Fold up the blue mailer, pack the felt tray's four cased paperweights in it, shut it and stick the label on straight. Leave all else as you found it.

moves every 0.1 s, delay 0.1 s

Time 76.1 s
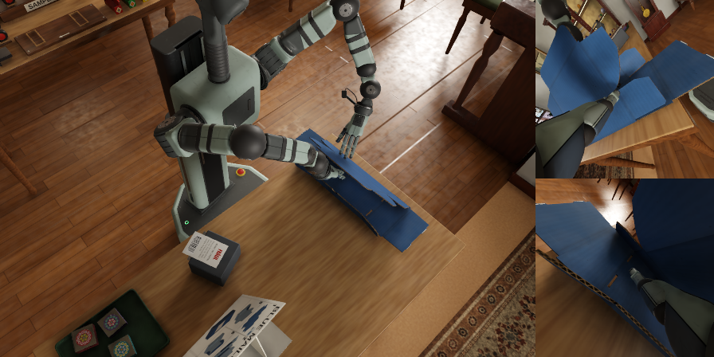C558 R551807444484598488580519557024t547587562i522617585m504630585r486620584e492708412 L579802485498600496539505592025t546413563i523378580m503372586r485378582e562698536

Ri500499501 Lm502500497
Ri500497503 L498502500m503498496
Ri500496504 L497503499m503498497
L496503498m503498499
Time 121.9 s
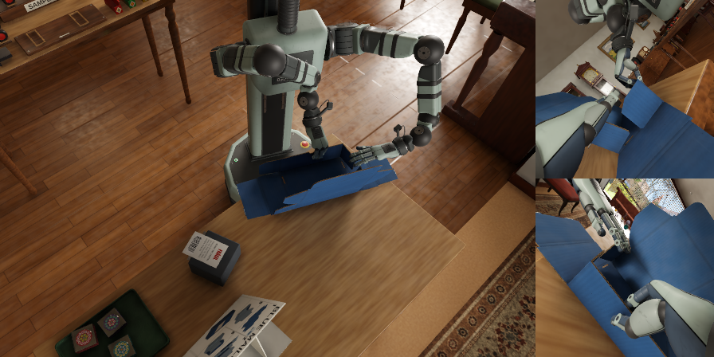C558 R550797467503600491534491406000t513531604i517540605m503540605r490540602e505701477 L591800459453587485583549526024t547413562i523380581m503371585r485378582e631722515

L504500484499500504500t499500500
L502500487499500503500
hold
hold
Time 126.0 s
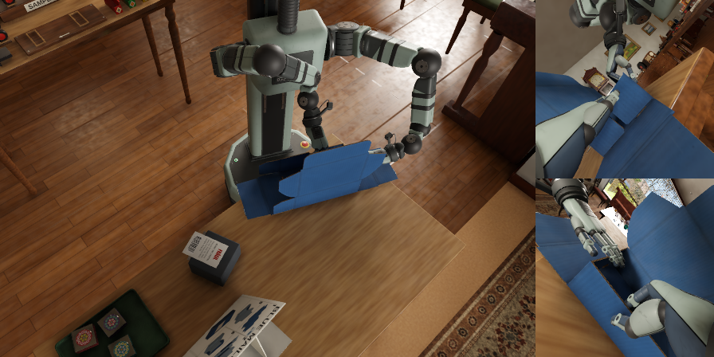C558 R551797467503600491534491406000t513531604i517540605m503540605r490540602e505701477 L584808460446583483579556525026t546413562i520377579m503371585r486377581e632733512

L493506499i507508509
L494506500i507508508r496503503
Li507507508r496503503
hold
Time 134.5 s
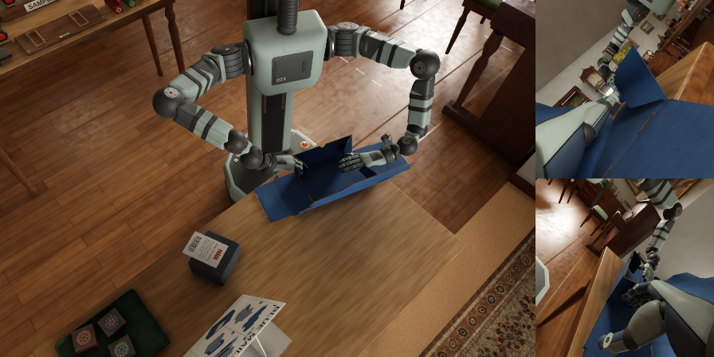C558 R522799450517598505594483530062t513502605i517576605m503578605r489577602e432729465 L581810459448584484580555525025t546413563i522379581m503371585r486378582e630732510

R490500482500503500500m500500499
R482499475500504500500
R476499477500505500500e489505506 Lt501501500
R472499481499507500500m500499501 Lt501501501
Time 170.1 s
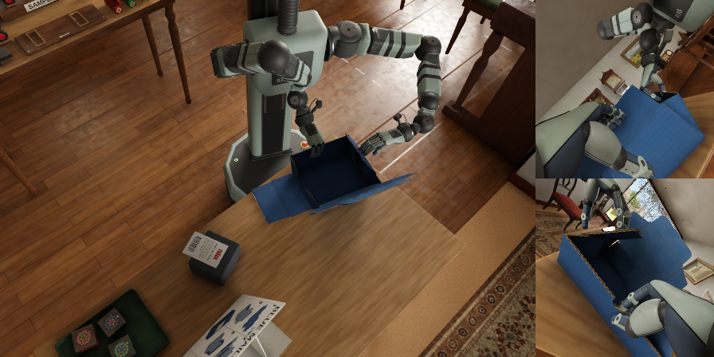C558 R548797469510598481545479413000t512531604i517541604m503541605r490540602e509701481 L591787464440576473569565530073t512504605i518418605m504419605r489418602e647751551

L502496501499500501500
L504495502499500502500m499498500
L505494503499500502500
L505495504499500502500
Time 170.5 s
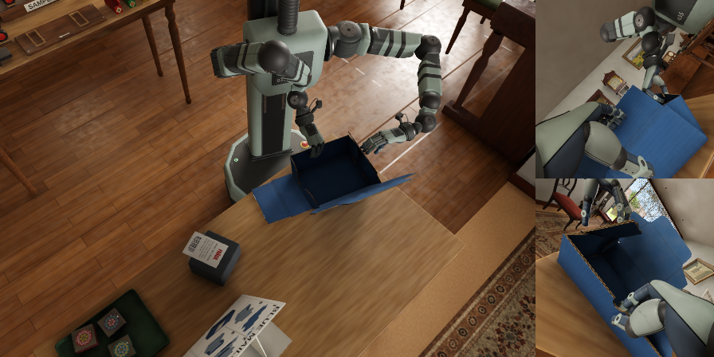C558 R548797469510598481545479413000t512531604i517541604m503541605r490540602e509701481 L593786465438574473568567530074t512504605i518418605m503418605r489418602e647751552

L505494503499500502500
L504495503
Rt506537477i498482490m502487492r500496498
Lm501499500
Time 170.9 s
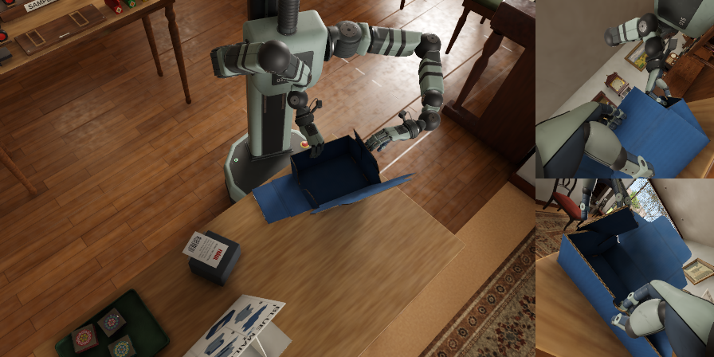C558 R548797469510598481545479413000t512531604i517541604m503541605r490540602e509701481 L595784466437572472566569529074t512504605i518418605m503418605r489418602e647751554

hold
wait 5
Rt504531483i498489495m502487493
Rt502520492i500504501m501497498r501499500 Lm500500501
Rt500493503i500531503m499522503r498516504
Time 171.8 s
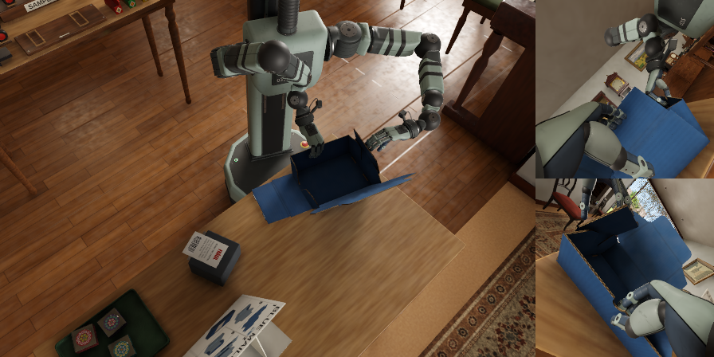C558 R548797468510598481545479413000t513531604i521541605m503540605r489540602e508701481 L595784466437572472566569529074t512504605i518418605m504417605r489418602e647751554

Rt499457498i498554495m498552498r497541502
R499502500t500442490i498558485m499563489r499560490 Lm500501500
Rt500453487i498540483m501547484r500552483 Lm500501499
Rt500472484i498519488m502523486r503529486
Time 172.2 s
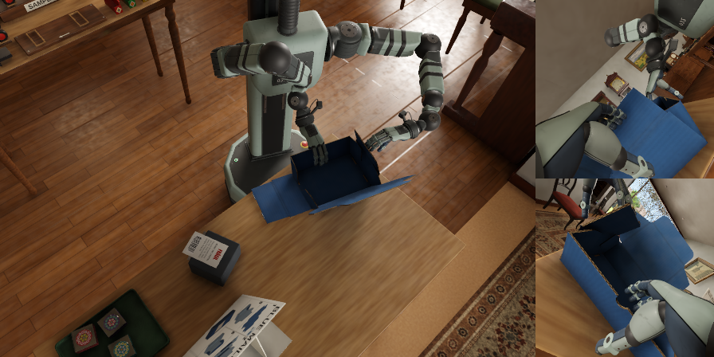C558 R548798469509598481545479413081t513488602i519598599m502596602r486589601e509701481 L595784466437572472566569529074t512504605i518418605m504418606r489418602e647751554

Rt500487490i499507494r503510493
Rm501503497r502506496 Li499500500
Rt500498498i499500500m500499500r501502499
R500488500501501501500t500504504i500496504m500495504r501496504
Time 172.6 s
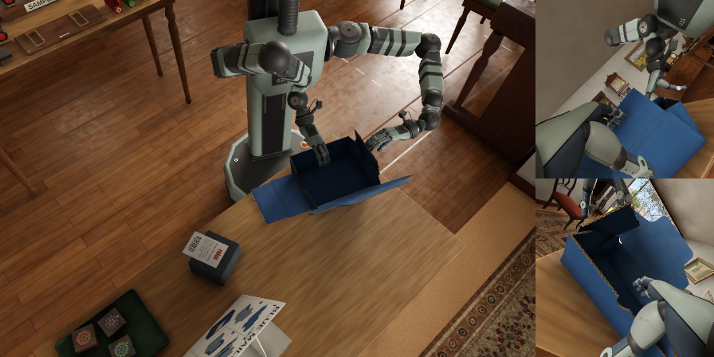C558 R548798469509598481545479413081t513469589i518609590m504610591r489609589e509701481 L595784466437572472566569529073t512504605i518418605m504418605r489418602e647751554

R502469500502502501500t500508507i500492507m500492507r500491507e477475505
R502462499502501500500t500511509i500490508m500490508r500489508e471470509
R500468498503500498500t500509506i500494504m500495504r500494504
R499478494505499494500i500494504m500495504r500495503
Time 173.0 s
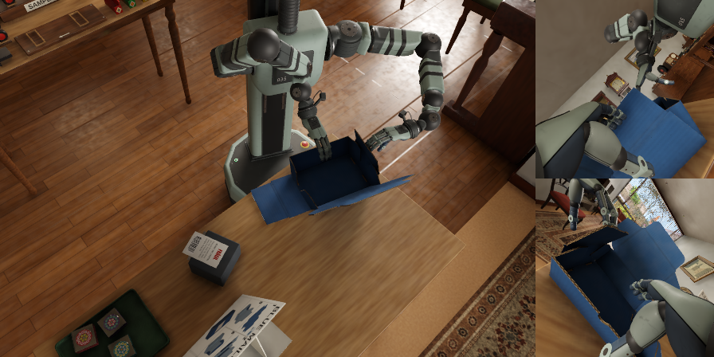C558 R549786468509598484543481412081t513478597i517601597m503601599r489600597e501693483 L595784466437572472566569529073t512504605i517418605m504418605r489418602e647750554

R498484487506499490500t500501501i500496502m500498501r500498501
R496488481507498487500t500507503i500488505m500493502 Li501500500
R494490477507497486500t500496497i500498501m500498501
R493492475507497485500t500498499
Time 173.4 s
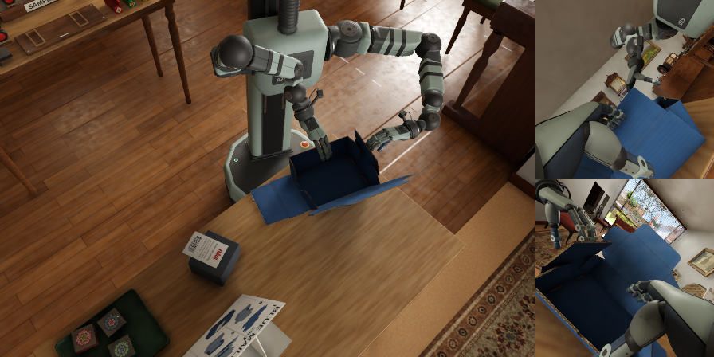C558 R549779462524597494543483411081t513484600i517592602m503596601r489597598e482692476 L595784466437572472566569529073t512504605i518418605m504418605r489418602e647750554

R493493474507497485500t500503501i500501500m500499500
R492496476507497485500t500518506i500491503m500495501
R491498481507497485500t499500500i500501500m500501500
R490500484508497485500t500495498i500504498m500502500
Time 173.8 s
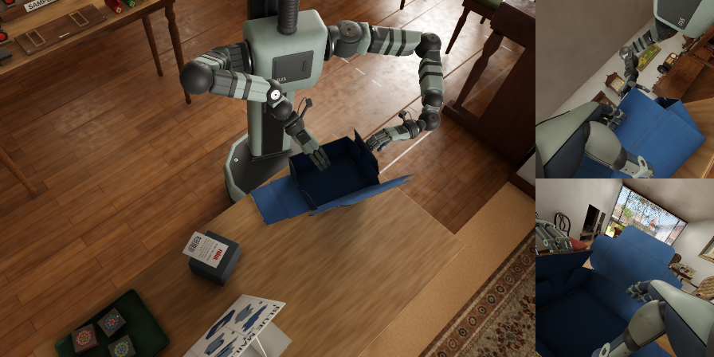C558 R547777452545589505543483411081t513491603i517590603m504593602r489597598e455706465 L595784466437572472566569529073t512504605i518418605m504418605r489418602e647750554

R490501485508497484500
R490502486508497484500 Li499500500
R489502486508497484500
R490502486508497483500
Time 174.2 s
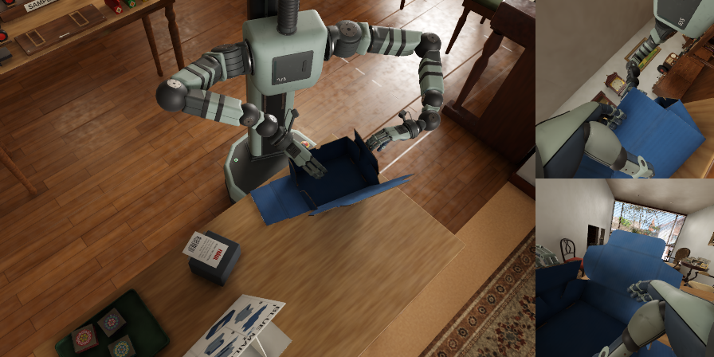C558 R543777445564575518543484411081t513483600i517595600m503596602r489597598e436722465 L595784466437572472566569529073t512504605i518418605m504418605r489418602e647750554

R490503488507497483500
R490504489507497484500
R490504490507497485500 L499500501i500499500
R491505492507497486500
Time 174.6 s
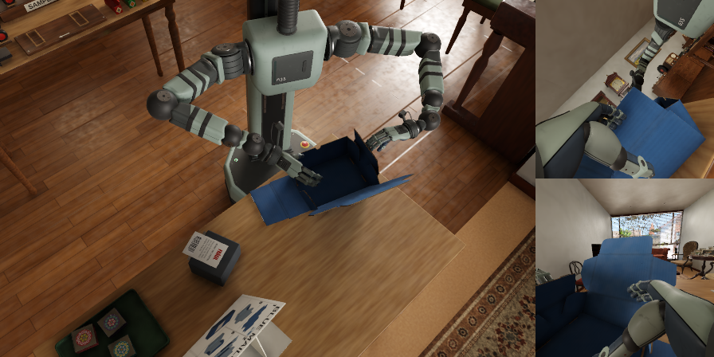C558 R540778440579555528543483411081t513482600i517596600m503596602r489597598e426735468 L595784466437572472566569529073t512504605i517418605m504418605r489418602e647750554

R492505493507497486500
R492505494506498488500
R492506495505498489500
R494505497505498491500
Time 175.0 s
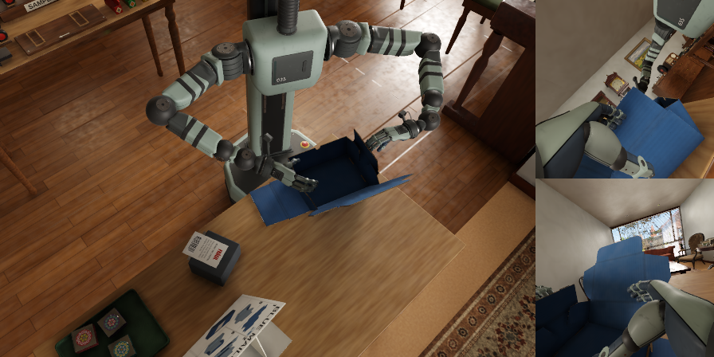C558 R537780437586536535543483412081t513482600i517596600m503596602r489597598e424743469 L595784466437572472566569529074t512504605i517417605m504418605r489418602e647750554

R495504499504499493500 Li501501500
R497502500502499495500
R498501500
hold
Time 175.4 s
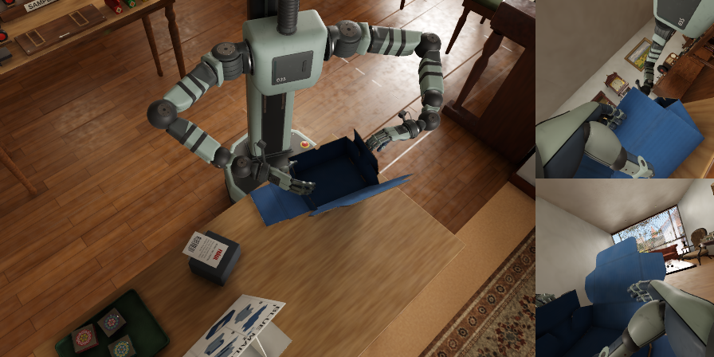C558 R535781436588526539544483412081t513482600i517596600m503596602r489597598e424747469 L595784466437572472566569529073t512504605i518418605m504418605r489418602e647750554

hold
R502502502499500499500t500498499i500503499m500503498r500502499
R505505502498499499500t501495497i500506497m500506496r500505496 Li499499500
R504507502498498499500t500492495i500509494m500509494r500508494
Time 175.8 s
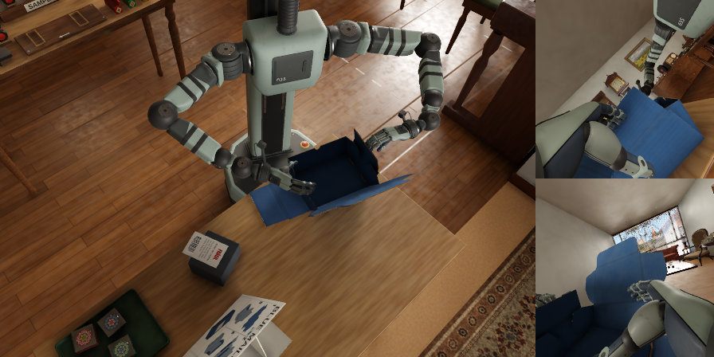C558 R536782437588526539544482412081t513481599i518597600m503598601r489598598e424748468 L595784466437572472566569529073t512504605i518418605m504418605r489418602e647750554

R502507501t498493495m500507495r500507495
R501508501t499496497e504508498
R500507501t500498498i500501499
R499504501
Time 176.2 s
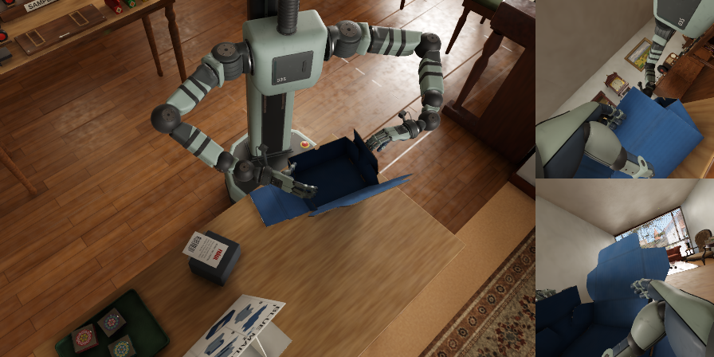C558 R537785437588526540545481413081t512474594i518605594m503605595r489606592e426750467 L595784466437572472566569529074t512504605i517417605m504418605r489418602e647750554

hold
hold
R498501501498499499500t498501501i500498502m500498502r500498502
R496501501497499499500t498505504i500494504m500495504r500494504
R495501501497499499500t498508506i500491506m500491506r500491506 Li501500500
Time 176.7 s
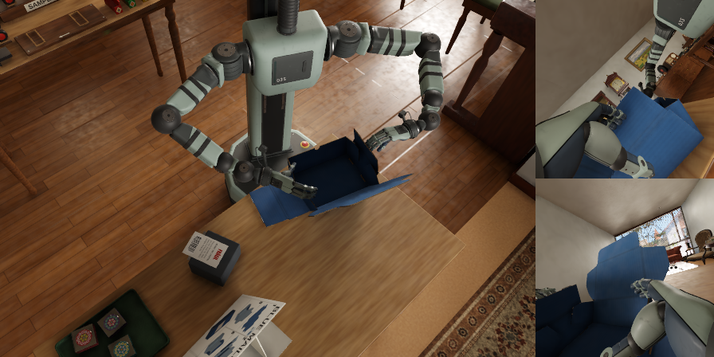C558 R537786437588526540546479413081t515474594i518604595m503605595r490606592e426751467 L595784466437572472566569529073t512504605i517418605m504418605r489418602e647750554

R496501501497499498500t497510506i500489506m500490506r500489507
R497502501t497508504i500489506m500489506r500489506
R497502502498500499500t497506502i500489505m500489504r499488504
R497503502497500499500t498504502i500490504m500489503r499488502
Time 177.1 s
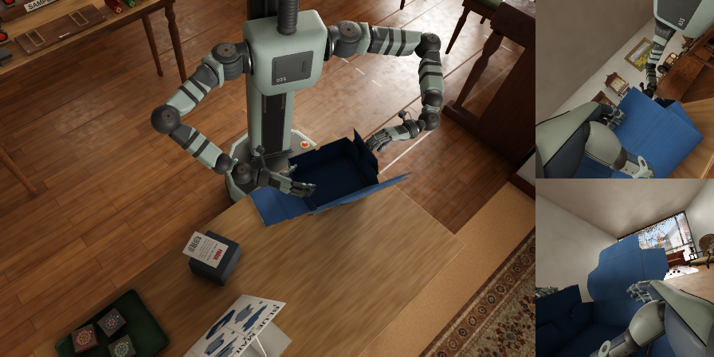C558 R535786437588526540546476415081t515484601i517593602m503594603r490594600e426752467 L595784466437572472566569529073t512504605i518418605m504418605r489418602e647750554

R498504502497499499500t497504502i500491502m500490501r499490501
Rt497505502m500494500
Rt496507501
Rt497503501
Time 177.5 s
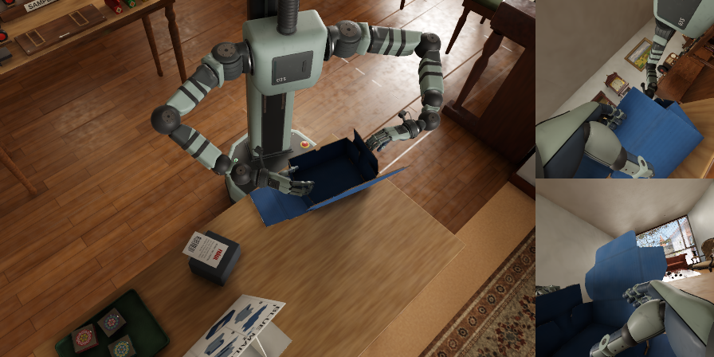C558 R535787437588527540547472416077t516491604i517581606m504582605r490582602e426752468 L595784466437572472566569529073t512504605i518418605m504418605r489418602e647750554

Rt497504500 Li499501500
Rt498508501i500496500m500497500
Rt499524501i500488501m500493500 Li499500499
R499502501500500499500t500534498i500481500m500489500
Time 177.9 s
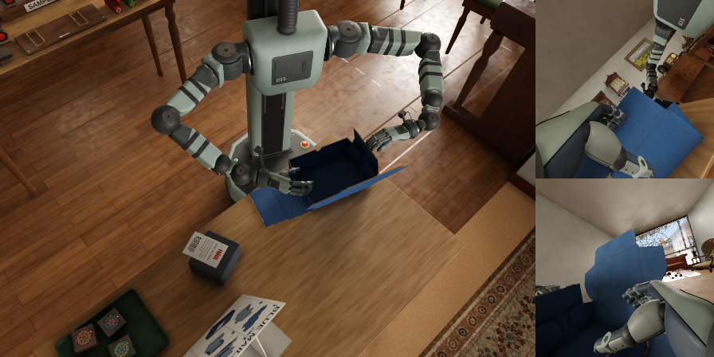C558 R535787437588527540547472416068t515499605i517579606m504580605r490582602e426752468 L595784466437572472566569529073t512504605i517419605m504418605r489418602e647750554

R499503500499500499500t500522498i500489500m500494500
R498505499499499499500t499481498i500512499m500506500 Li501499500
R498504500499499499500m500509500 Lm500499500
R499503501500500500500
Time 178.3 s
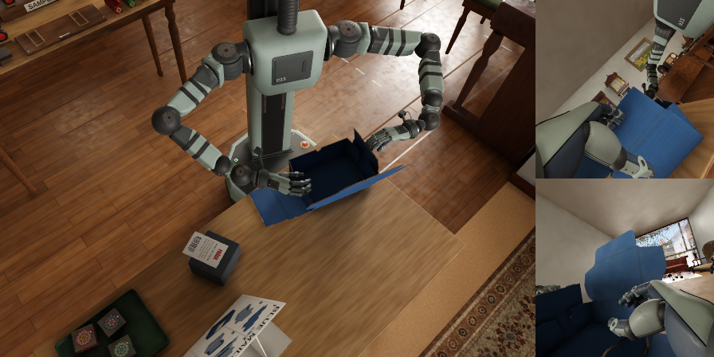C558 R534788437588526540547469417037t514521605i517568606m504574605r491582602e426753467 L595784466437572472566569529073t512504605i517418605m504418605r489418602e647750554

Rt499488498r497499500 Li500500501
Rt499493499
Rt499495499
R499503501500500500500t500504500i500497500m500497500r498496501
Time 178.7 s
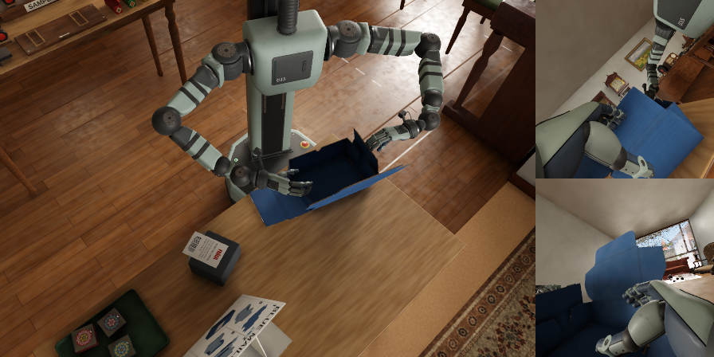C558 R534788437588526540547468417071t513497604i517581605m504580605r491581602e426754467 L595784466437572472566569529074t512504605i518418606m504418605r489418602e647750554

R499504501499499499500t500510501i500494500m500493500r499493501
R499505502497498499500t500513501i500491500m500490500r499490500
R499505502496498498500t500513500i500490500m500489500r499488500 Li500500499
R499505502497499498500t500510500i500489500m500489500r498489500
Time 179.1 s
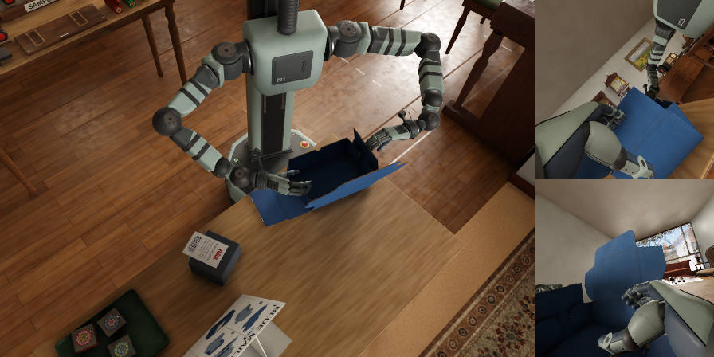C558 R534788437588527540547465419058t513504605i517575605m504574605r491576602e427754467 L595784466437572472566569529074t512504605i518418606m504418605r489418602e647750554

R499505502497499498500t499509500i500489500m500489500r498489500
R499506502496498498500t499510500i500489500m500490500r498489500
R499507502496498498500i500495500m500495500r499495500
R500507502497499499500t499503500i500496500m500496500r499495500
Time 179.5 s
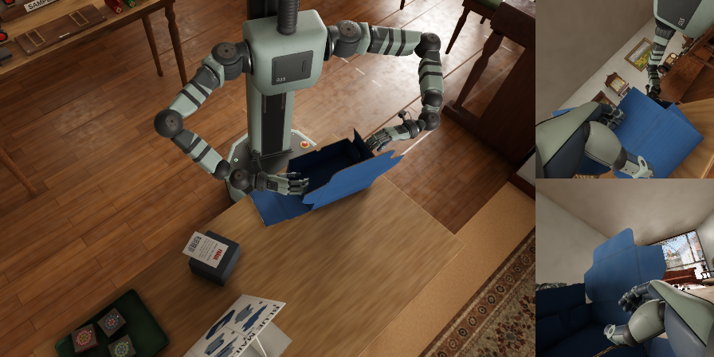C558 R533789437588526540547457423031t513517605i517561606m504560605r491562602e428756467 L595784466437572472566569529074t512504605i518418605m504418605r489418602e647750554

R500506502t500504499i500496499
Rt501517494i500488497m500494498
Rt502526490i500484495m500491497 Lm500501501
Rt501515494i500491497m500495498
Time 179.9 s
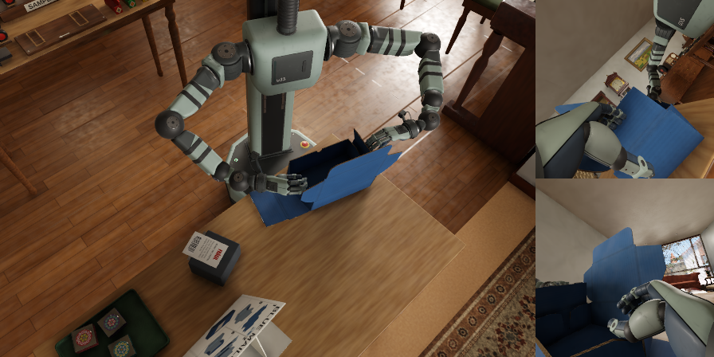C558 R533790437588527540548454425014t514528603i517554604m504556605r491558602e428757466 L595784466437572472566569529074t512504605i518418605m504418605r489418602e647750554

Rt499500500i500501500m500500501
Rt499493503i500503501m500503501 Li500503501r500501500
Rt499490504i500504502m500504502 L496499499500500501500t500497500i500506501m500503500r500504500
Rt499489504i500504502m500503501 L491498497499500502500t500496500i500506500m500504499r500505500
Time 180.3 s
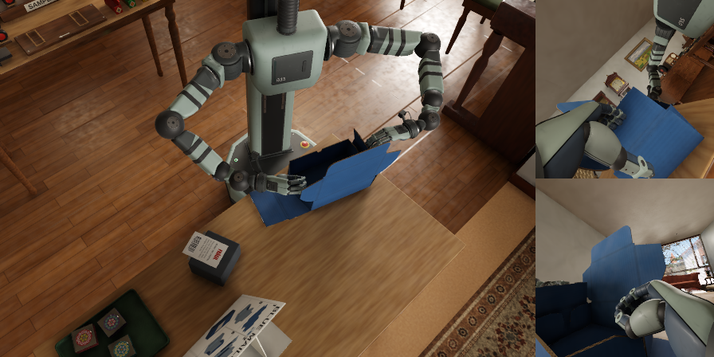C558 R533790438588527539548454425000t514538600i518549603m504552604r491557602e428757467 L595784466437572472566569529073t512504605i518418605m504419606r489418602e647750554

Rt499491503i500504501 L488498496t500496500r500505500
Rt499493501m500502500 L488499496499499501500t500497500i500502500m500504500
Rt499495501i500502500 L489499496t500496500m500502500r500502500
Rt499495500 L490500496500499502500t500496500i500504500
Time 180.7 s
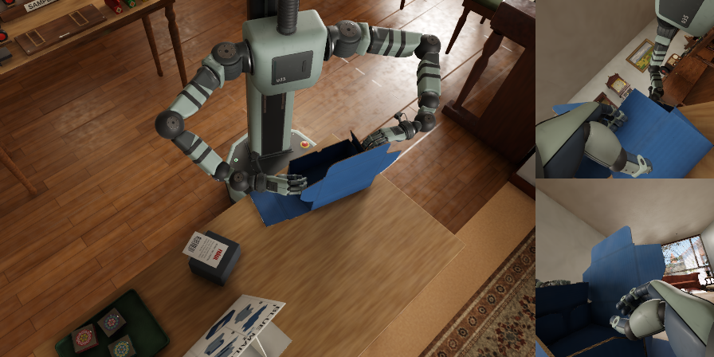C558 R533790437588527540548454425013t514529604i518554605m504555605r491557602e428757467 L591783465435570471564571528063t513499605i518425605m504423605r490424602e647751552

Ri500501500 L490500496500499500500t501485500i500509500m500505500
L490500496501499497500t500500499i500498500m500499500
Ri500501500 L490500496503500494500t500503499i500496500m500499500
L490500496504500493500
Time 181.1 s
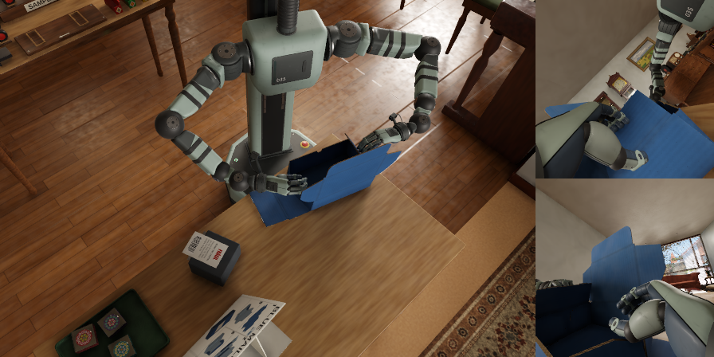C558 R533790437588527540548454425017t514526604i518555605m504556605r490557602e428757466 L586783463436571470565570530049t513490605i518430606m504427605r490424602e647751550

L491502496504500492500t500503500i500497500
L492503497504500491500m500498500e499499490
L493504497504500491500
Rt499497501 L493506498504500492500m499498501
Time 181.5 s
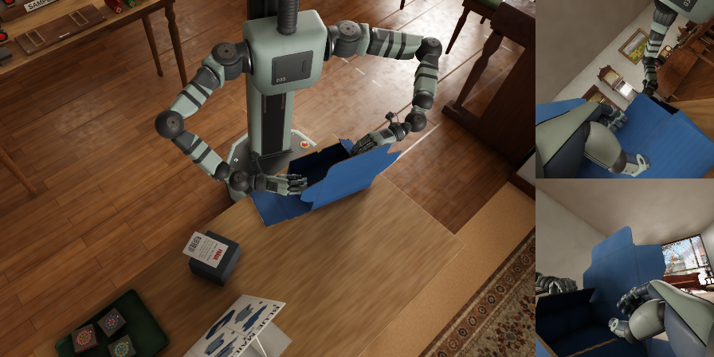C558 R533790437588527540548454425018t513526604i518556605m504556605r491557602e428757466 L583784461445580475572560534059t513497604i518425606m504426605r490424602e647750546

L494506498504500492500i500501500
L496506499504500491500
L497505499503500491500m500498500
L497505499503500492500
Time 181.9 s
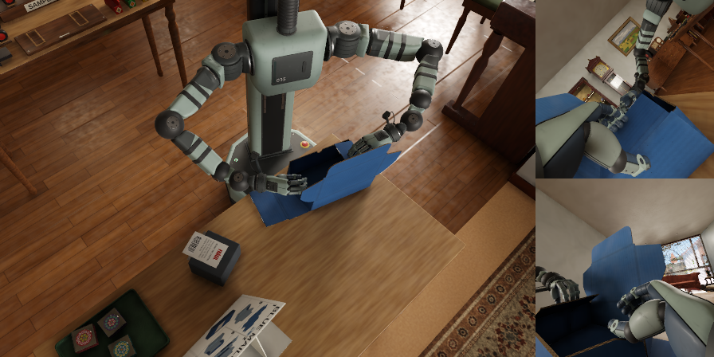C558 R533790437588527540548454425019t513524604i518556605m504556605r490557602e428757467 L581787460455587480579549537059t513497604i518425606m503425605r490424602e646748542

L497504499503500493500
L498503500503500494500
L499503500503500495500m500500501
L499503500502500496500
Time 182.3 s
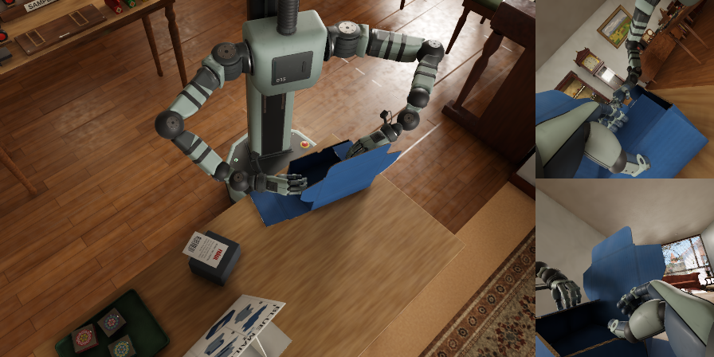C558 R533790437588527540548454425019t513524604i518556605m504556605r490557602e428757467 L581789460465592483584539539060t513497604i518425606m503423605r490424602e645746539

L499502500501500497500
Lm500501500
hold
L500500501m501501500
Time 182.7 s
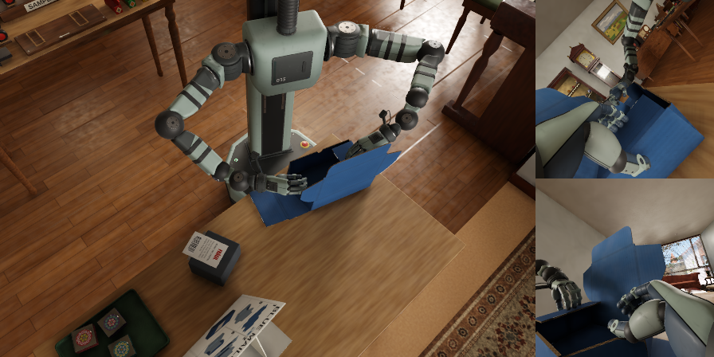C558 R533790437588527540548454425019t513524604i518556605m504556605r490558602e428757467 L580790460469594485585535539060t513497604i518425606m503424606r490424602e645745537

Lm501502500
hold
hold
L499502500502500498500t500498500r500501500
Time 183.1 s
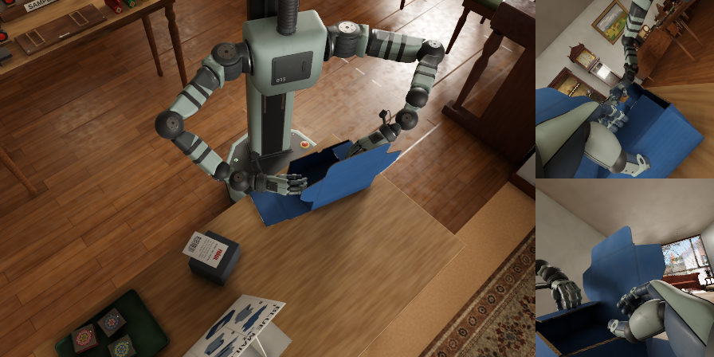C558 R533790437588527539548454425020t513524604i518556605m504556605r491558602e428757467 L580790460469594485585535539060t513497604i518425606m504424606r490424602e645745538

L498503499503500495500t500497500m500501500
L498504499503501493500t500490500i500504500m500503500r500501500
L498504499503501493500t501483499i500509500m500505500
L498505499503500494500t500502500i500501500m500502500
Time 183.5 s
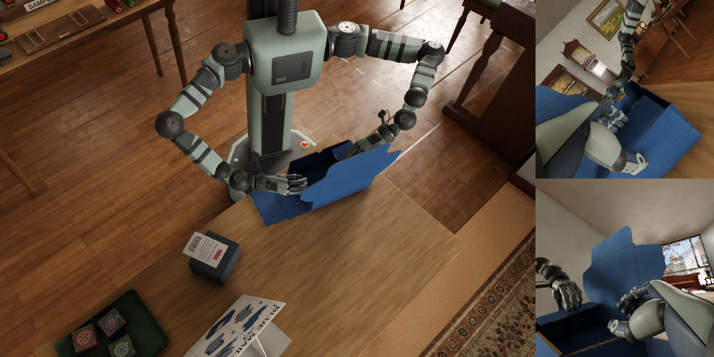C558 R533790438588527539548454425020t513524604i518556605m504556605r491558602e428757467 L580791460474596488587528540055t513493604i518426606m504425605r490425602e644744535

L498505499503500494500t500505500i500498500
L498506499503500493500t499506500i500496500
L498506499503500492500t500503500
L500506501503500493500t500501500i500499500m499500500e496499489
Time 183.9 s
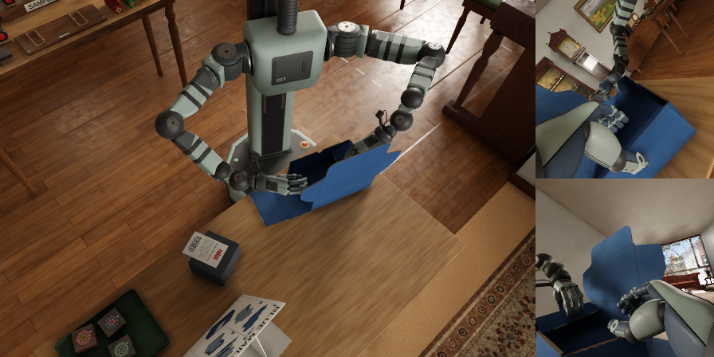C558 R533790438588527539548454425020t513524604i518556605m504556605r491558602e428757467 L580793459483598492589518541055t513495604i518427606m504427605r490425602e643742530

L501506501503500494500
L501506501503500495500i500501500m499500500
L502505501502500495500
hold
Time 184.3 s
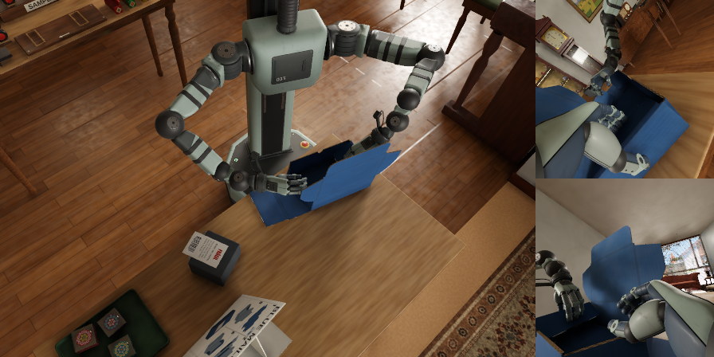C558 R533790437588527539548454425020t513524604i518556605m504556605r491557602e428757466 L580795460492600496591508541057t513496604i518426606m503426605r490425602e641741526

hold
hold
L501501501501500499500t500496500i500499500r500504500
L502502501501500498500t500495500m501500500r500505500
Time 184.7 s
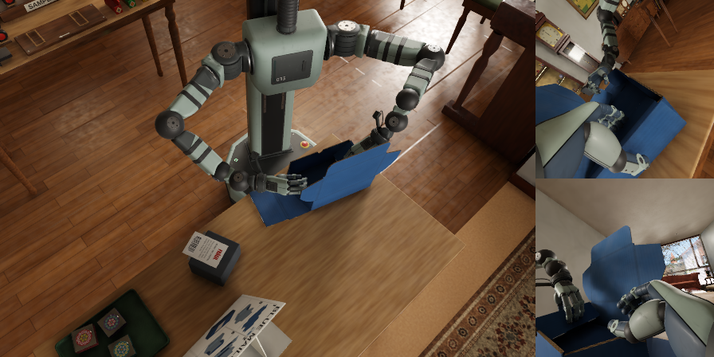C558 R533790437588527539548454425020t513524604i518556605m504556605r491557602e428757466 L580796460495600497591506541057t513496604i518426606m503426605r490425602e641740526

L502502501501500498500t500495500r500505500
L502503502501500498500t500499500r500502500
L503503502501500498500t500494500i500504500m500503500
L503502502501500498500
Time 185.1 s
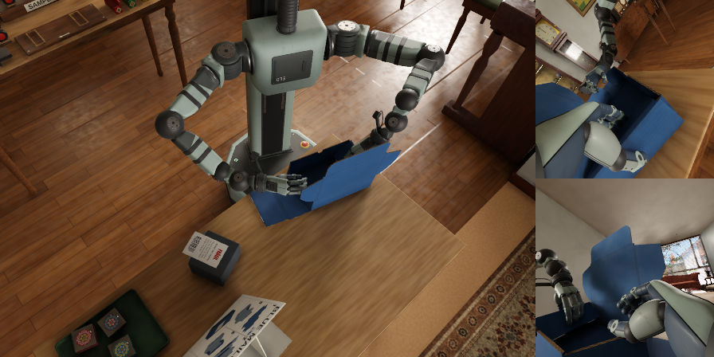C558 R533790437588527539548454425020t513524604i518556605m504556605r491557602e428757466 L581797460497600498591503541054t513491604i518425606m504425605r490429602e641740525

L502501501t500494500i500505500m500504500
Lt500495499i500505500m500505500r500501500
Li500506500m500505500
Lt500496500m500505500r500501500
